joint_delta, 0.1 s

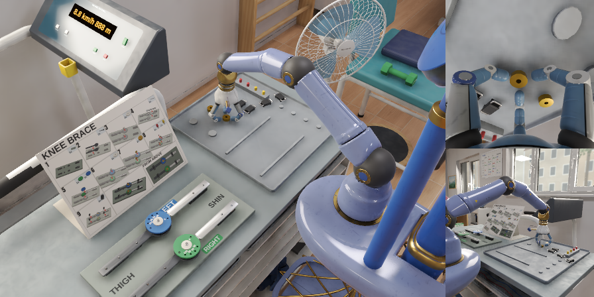R joints 8 57 0 62 0 61 -22, 659 -80 13, 0 1 -100, 97 25 0, 41, tips 0 -28 132, 25 15 133, -24 14 132. Torso joints 538. Base. Camera -133 888 1138, 44 -53 -72, -76 -65 1

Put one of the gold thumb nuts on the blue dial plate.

R499503500504500493501499t500501500i500500500m501499500 B500500500
